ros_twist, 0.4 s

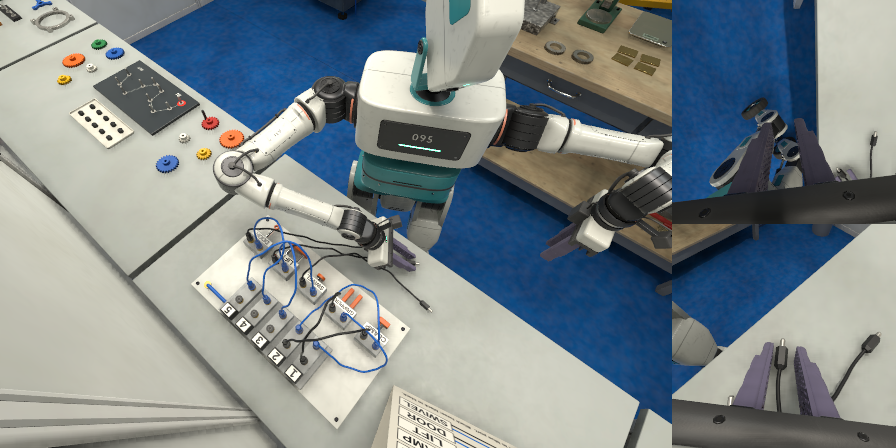R 320 49 870, -7 68 -73, 99 10 0, 27. L 307 339 1057, -4 -8 -100, 91 -42 0, 27. Base. Camera 738 -84 1767, -48 -10 -87, -21 98 0

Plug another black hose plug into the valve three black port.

right_twist: {linear: {x: -0.004, y: 0.004, z: -0.009}, angular: {x: 0.00, y: 0.00, z: 0.00}}
right_gripper: {position: 0.027}
left_twist: {linear: {x: 0.000, y: 0.000, z: 0.000}, angular: {x: 0.00, y: 0.00, z: 0.00}}
left_gripper: {position: 0.027}
cmd_vel: {linear: {x: 0.000, y: 0.000}, angular: {z: 0.000}}
